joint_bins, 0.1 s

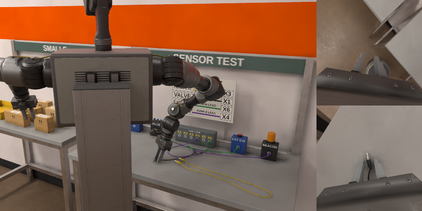R joints 63 47 -111 104 -40 -9 32, 363 -246 15, -9 35 -93, 96 26 0, 27. L joints 106 75 -116 131 -64 -17 -39, 426 419 261, 34 -6 -94, -1 -100 6, 28. Torso joints 920. Base. Camera -1068 -71 760, 95 -12 -29, -12 -99 1

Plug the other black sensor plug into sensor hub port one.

128 128 128 128 128 128 128 1 128 128 128 128 128 128 128 64 128 128 128 128
